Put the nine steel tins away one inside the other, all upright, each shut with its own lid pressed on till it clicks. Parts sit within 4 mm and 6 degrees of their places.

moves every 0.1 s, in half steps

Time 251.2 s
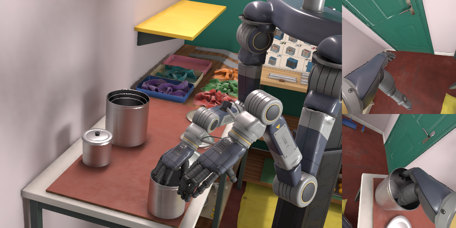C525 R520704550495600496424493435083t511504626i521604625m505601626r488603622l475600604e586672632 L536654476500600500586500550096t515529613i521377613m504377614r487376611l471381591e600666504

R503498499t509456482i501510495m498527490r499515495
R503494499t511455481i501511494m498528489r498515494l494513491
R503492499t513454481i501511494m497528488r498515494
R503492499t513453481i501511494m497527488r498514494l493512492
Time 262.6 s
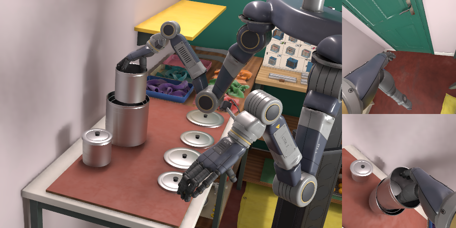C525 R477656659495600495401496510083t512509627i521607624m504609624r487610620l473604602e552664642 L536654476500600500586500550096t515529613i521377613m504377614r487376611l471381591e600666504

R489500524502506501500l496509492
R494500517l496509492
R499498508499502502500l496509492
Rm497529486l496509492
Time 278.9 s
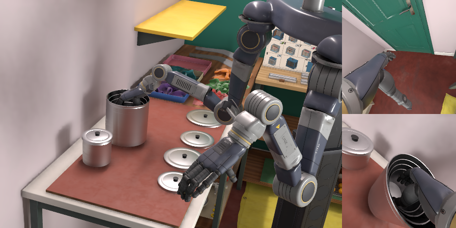C525 R473700663494600497401495513051t515514625i521580625m504581625r487581622l473582609e570671633 L536654476500600500586500550096t515529613i521377613m504377614r487376611l471381591e600666504

hold
Rt500499500
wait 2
R500500500t500502500i500499500m500499500r500497500l500497500
R497498501t501508500i500496500m500498500r500494500l500494500
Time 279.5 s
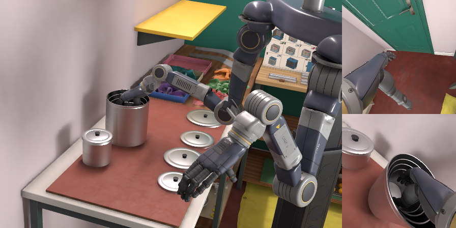C525 R473700663494600497401495513051t515514624i521580625m504580625r487581622l473582609e570671633 L536654476500600500586500550096t515529613i521377613m504377614r487376611l471381591e600666504

R497494501t501518498i500491499m500495499r500494500
R500490500t502527494i500485498m500492498
R503482499t500499500i500499500m500499500
R503470499t499489502m500499501
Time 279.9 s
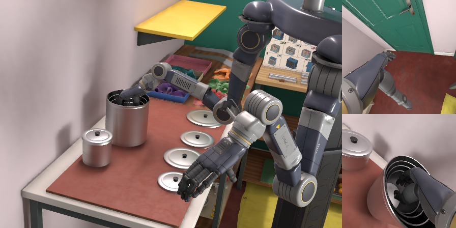C525 R472698664494600497401495513021t516534621i521568624m504574624r487575622l473577609e569671634 L536654476500600500586500550096t515529613i521377613m504377614r487376611l471381591e600666504

R503458499i500506501
R503448499
R503438497501502498500
R502432494e468490523
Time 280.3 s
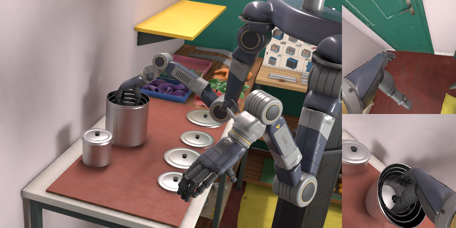C525 R472687664495600497401495514040t515519624i521574625m504575625r487575622l473577609e566670635 L536654476500600500586500550096t515529613i521377613m504377614r487376611l471381591e600666504

R499436491503500497500
R498444489505500493500
R497456486503500492500
R498468489502500494500
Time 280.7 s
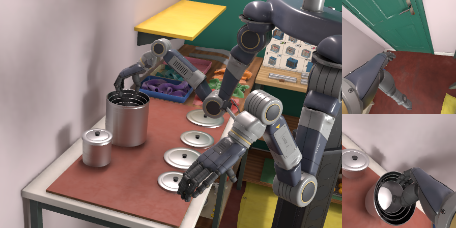C525 R471674662499600500401499514040t515519624i521574625m504575625r487575622l473577609e559667639 L536654476500600500586500550096t515529613i521377613m504377614r487376611l471381591e600666504

R501484492
R503494497
hold
R503500499
hold
Rt500497501i499505501m500495498r500499499
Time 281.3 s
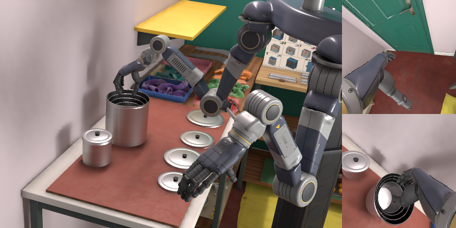C525 R471672661500600500401500514040t515519624i521574625m504575625r487575622l473577609e557667640 L536654476500600500586500550096t515529613i521377613m504377614r487376611l471381591e600666504

Rt500487502i498515502m500483487r501486494l501494500
Rt500477501i496521501m501471467r502470476l504474490
Rt501477499i495525497m502476458r502468457l506465473
Rt500481497m502488465r504482455l505471456
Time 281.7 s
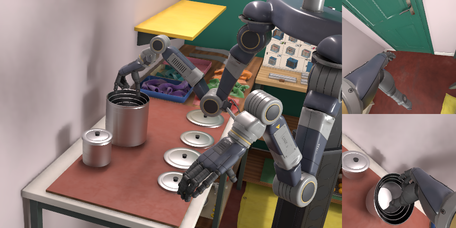C525 R471672661500600500401500514058t515498626i517596626m505546594r489545597l475550598e557667640 L536654476500600500586500550096t515529613i521377613m504377614r487376611l471381591e600666504

Rm501497485r502495472l504488465
Rm500499494r500499491
Ri500501500m500500497r499500495l501500494
Rl500501496
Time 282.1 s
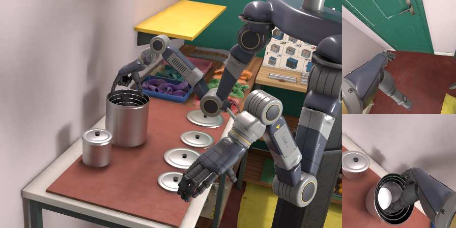C525 R471672661500600500401500514071t515488623i515606624m506543576r491540569l479538563e557667640 L536654476500600500586500550096t515529613i521377613m504377614r487376611l471381591e600666504

hold
R502500494t501502501i500498501r500500499
R497500486500498500500
R490500473500496500500t501505501i500496501
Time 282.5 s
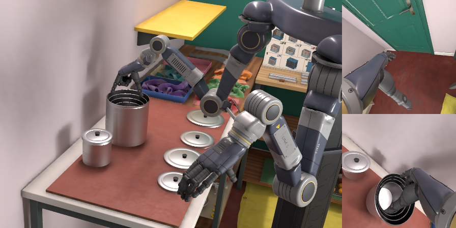C525 R471672660500600500401500513070t515489623i515604624m506544575r490540566l479539560e556667640 L536654476500600500586500550096t515529613i521377613m504377614r487376611l471381591e600666504

R486500463500496500500t500503501i500498501
R479500452500496500500t500512503i500488503m500500498r500500498l500500498
R471498439502494501500t500505500i500493500m500500499r500501500l500500499
R468498429502492501500t500509499i500488497r500500501
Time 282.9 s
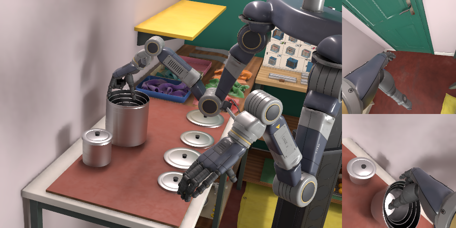C525 R466672651500600500401500510058t515497626i515597626m506544574r490540565l478539559e554666638 L536654476500600500586500550096t515529613i521377613m504377614r487376611l471381591e600666504

R467502426500492500500i500493494m500500501r500500501
R466508428500492500500t500506496i500489486
R467518431500494500500t500509490i500495492
R469528433499494502500t500512483i501491488
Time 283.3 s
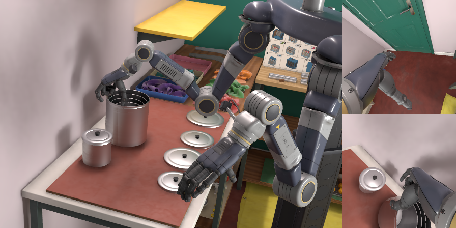C525 R457674634501600501400501504040t516507621i515582614m506544574r490540566l478539559e549664636 L536654476500600500586500550096t515529613i521377613m504377614r487376611l471381591e600666504

R470538436499492502500t500510485i500496493
R474548442t500510491i501490494
R478556448500496500500t500502500i500499500m500500499
R485558459t500509498i501492498m500500497r500500497l501500498
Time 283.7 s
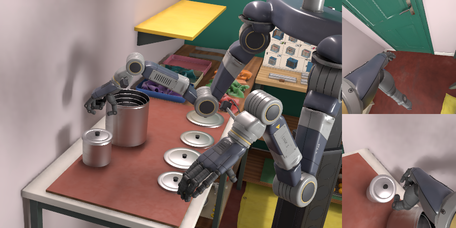C525 R451684621501600501400501500024t516519607i516573608m506544574r490540566l478539559e548664633 L536654476500600500586500550096t515529613i521377613m504377614r487376611l471381591e600666504

R493552472t501503499i501497500m500499500r500501500l501500501
R498544482499500502500t501503499i501495500m500500501r500500501
R501532492t501500500
R501520496t500502500
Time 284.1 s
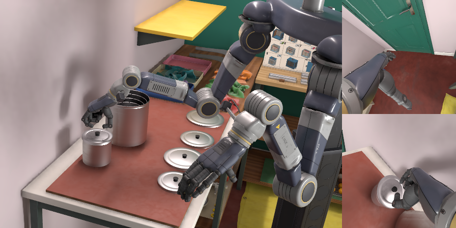C525 R449694617501600500400501499018t517523606i517569608m506544574r490540566l479539560e549665631 L536654476500600500586500550096t515529613i521377613m504377614r487376611l471381591e600666504

R503510497t500501499i500498499r500500499
Rt500501500i499500500
R503500499t500501500
Ri500501500
R502502501
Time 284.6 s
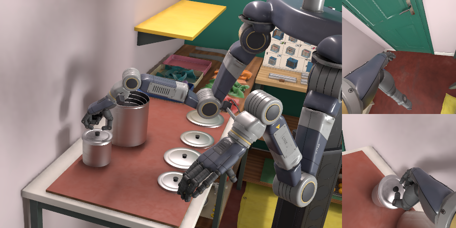C525 R449695617500600500400500499015t517525606i517568608m506544574r490540566l479539560e550665631 L536654476500600500586500550096t515529613i521377613m504377614r487376611l471381591e600666504

R500506500
R500512500
R503512499
R503512499
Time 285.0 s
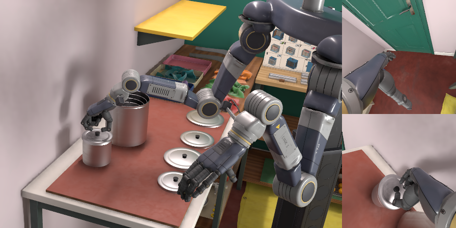C525 R449697617500600500400500499015t517525606i517569607m506544574r490540566l479539560e550665631 L536654476500600500586500550096t515529613i521377613m504377614r487376611l471381591e600666504

R503512499
R504510499
R504506499
R503504499
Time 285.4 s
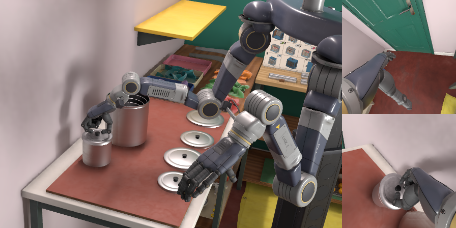C525 R449699617500600500400500499015t517525606i517569607m506544574r490540566l479539560e550665631 L536654476500600500586500550096t515529613i521377613m504377614r487376611l471381591e600666504

hold
hold
Rt500503500i500497500
Rt501505500i501495500
hold
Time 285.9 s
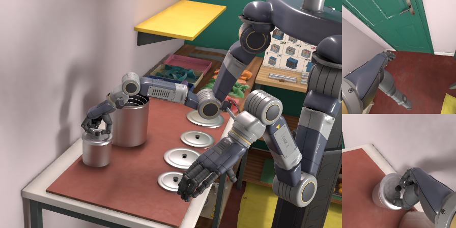C525 R449699617500600500400500499012t517528606i517566607m506544574r490540566l479539560e550665631 L536654476500600500586500550096t515529613i521377613m504377614r487376611l471381591e600666504

Ri500495500
Ri500495500
Rt499497500i500495500
Ri500495500
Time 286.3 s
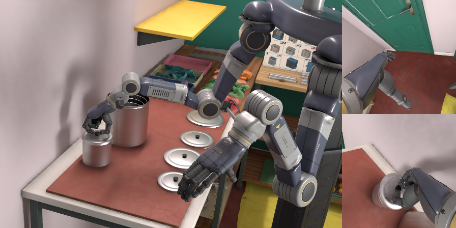C525 R449699617500600500400500499007t518530606i518561608m506544574r490540566l479539560e550665631 L536654476500600500586500550096t515529613i521377613m504377614r487376611l471381591e600666504

Rt500499500i500499500
Rt501507498i501495497m500500499r500500499l500500499
Rt501513496i502490494m500500497r500500497l500500497
Rt501514494i502488493
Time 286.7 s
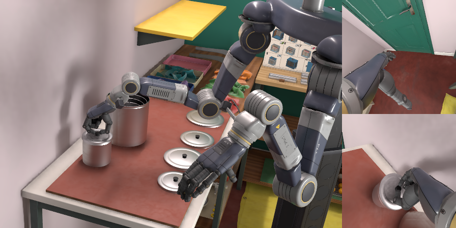C525 R449699617500600500400500499005t518531606i518559607m506544573r490540565l479539559e550665631 L536654476500600500586500550096t515529613i521377613m504377614r487376611l471381591e600666504

Rt501510496i502491495m500500497r500500497l501500497
Rt501507497i502492496m500500497r500500497l501500498
Rt500504499i501495498m500500497l500500498
Rt500502499r500501499l500501499
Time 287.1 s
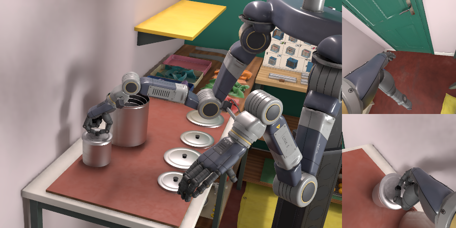C525 R449699617500600500400500499004t518532606i519559608m506544569r490540561l479539555e550665631 L536654476500600500586500550096t515529613i521377613m504377614r487376611l471381591e600666504

hold
Rm500500501r500501501
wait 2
R502502501i501495498m500500501l500499501
R502500501
R502498501
hold
R503496499
R503494499
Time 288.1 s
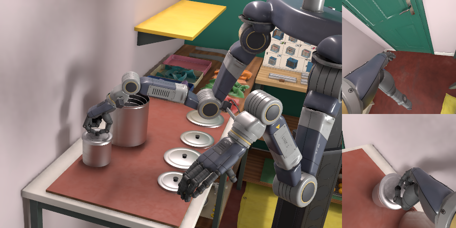C525 R449699617501600500400501499004t518532607i519559608m506544570r490541562l479539556e550665631 L536654476500600500586500551096t515529613i521377613m504377614r487376611l471381591e600666504

R503492499t500504497i501494496m500500499l500501500
R503488499
R503488499t500505497i501493496r500500499l500501499
R503488499
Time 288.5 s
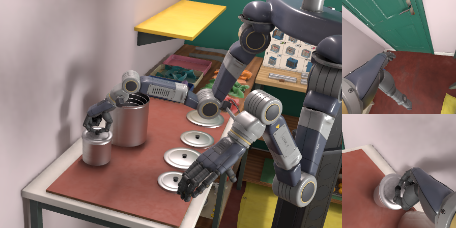C525 R449698617500600500400500499004t518532607i518559608m506544569r490541562l478540556e550665631 L536654476500600500586500550096t515529613i521377613m504377614r487376611l471381591e600666504

R503490499t500506496i501492495m500500499
R501486498
Rt500508495i502491494m500500498r499501499l501500499
R503492497
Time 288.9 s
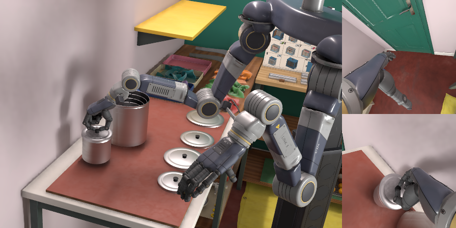C525 R448696617500600500400500499004t518532607i518559608m506544568r490541561l478540555e549665631 L536654476500600500586500550096t515529613i521377613m504377614r487376611l471381591e600666504

Rt500509495i502489494r500501498l500500499
hold
Rt500510494i502488493m500501499l500500499
hold
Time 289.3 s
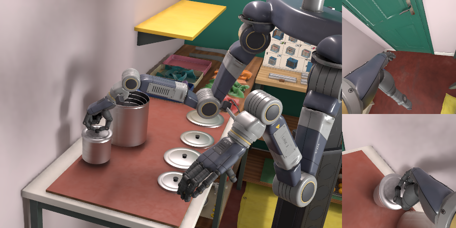C525 R449696617500600500400500499004t518532607i518559609m507544567r490542559l478540554e550665631 L536654476500600500586500550096t515529613i521377613m504377614r487376611l471381591e600666504

Rt501512493i503487492m500500498r500500499l500501499
hold
Rt501513492i503486491m500500499r499500499l500501499
hold
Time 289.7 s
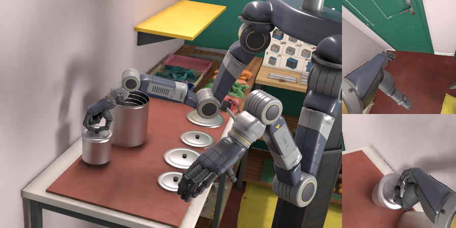C525 R449696617500600500400500499004t518532607i521559609m507544565r490542558l478541553e550665631 L536654476500600500586500550096t515529613i521377613m504377614r487376611l471381591e600666504

Rt501514491i500486490m500501499r500501499l501500499
hold
Rt501515491i503485490m500500499r500501498l500500499
hold
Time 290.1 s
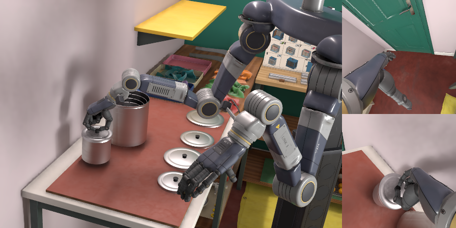C525 R449696617500600500400500499004t518532607i519559609m507545564r490543557l478541552e550665631 L536654476500600500586500550096t515529613i521377613m504377614r487376611l471381591e600666504

hold
hold
hold
hold
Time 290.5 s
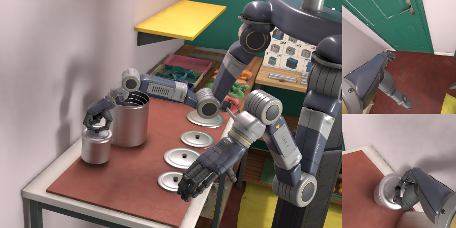C525 R449696617500600500400500499004t519532607i518559608m507545564r490543556l478542551e550665631 L536654476500600500586500550096t515529613i521377613m504377614r487376611l471381591e600666504

hold
hold
hold
hold
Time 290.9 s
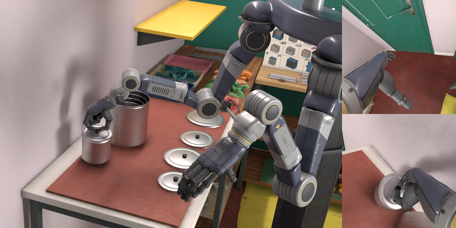C525 R449696617500600500400500499004t519532607i518559608m507545564r490543556l478542551e550665631 L536654476500600500586500550096t515529613i521377613m504377614r487376611l471381591e600666504

hold
hold
hold
hold
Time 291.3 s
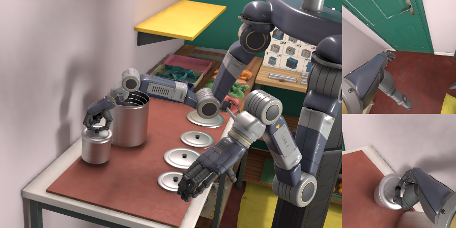C525 R449696617500600500400500499004t519532607i518559608m507545564r490543556l478542551e550665631 L536654476500600500586500550096t515529613i521377613m504377614r487376611l471381591e600666504

hold
hold
Rt500515490m500500499
hold
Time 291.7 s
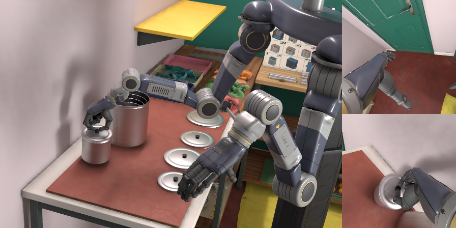C525 R449696617500600500400500499004t519532607i518559608m507545564r490543556l478542551e550665631 L536654476500600500586500550096t515529613i521377613m504377614r487376611l471381591e600666504

hold
hold
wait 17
R504496499498500499500
R502494501496500499500
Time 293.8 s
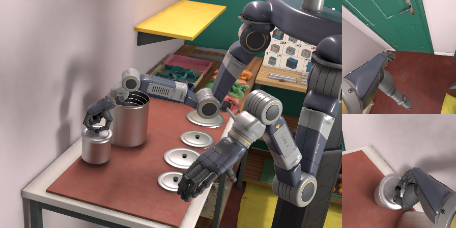C525 R449696617501600500400501499004t518532607i518559608m507545563r490543556l478542551e549665631 L536654476500600500586500550096t515529613i521377613m504377614r487376611l471381591e600666504

R502494501496500499500
R502494501496500499500
R503494499496500499500
R503494499494500498500
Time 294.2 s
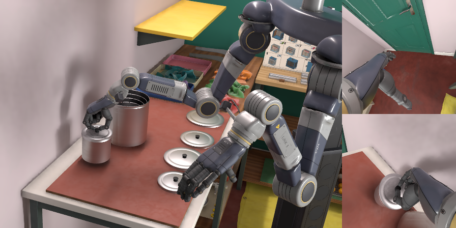C525 R448695617502600497400502499004t518532607i518559608m507545563r490543556l478542551e549664631 L536654476500600500586500550096t515529613i521377613m504377614r487376611l471381591e600666504

R504494499
R502494501497500497500
hold
hold
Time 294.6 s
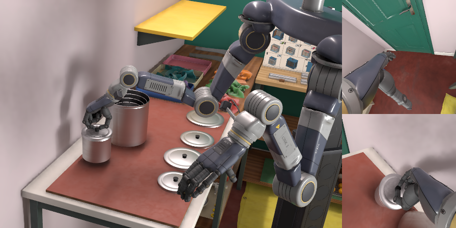C525 R448695617504600494400504499004t518532607i518559608m507545563r490543556l478542551e547664632 L536654476500600500586500550096t515529613i521377613m504377614r487376611l471381591e600666504

hold
hold
hold
R505496498
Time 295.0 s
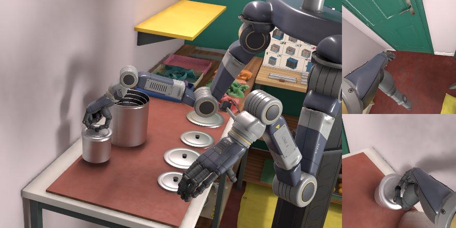C525 R448695617504600494400504499004t518532607i518559608m507545563r490543556l478542551e547664632 L536654476500600500586500550096t515529613i521377613m504377614r487376611l471381591e600666504

hold
hold
hold
hold
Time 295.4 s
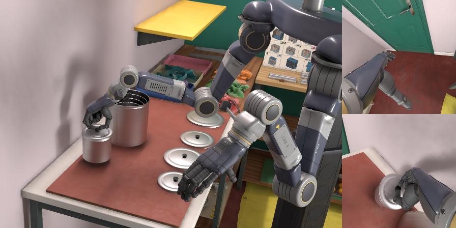C525 R449695617504600494400504499004t518532607i518559608m507545563r490543556l478542551e548664632 L536654476500600500586500550096t515529613i521377613m504377614r487376611l471381591e600666504

hold
hold
Rt499515490
hold
hold
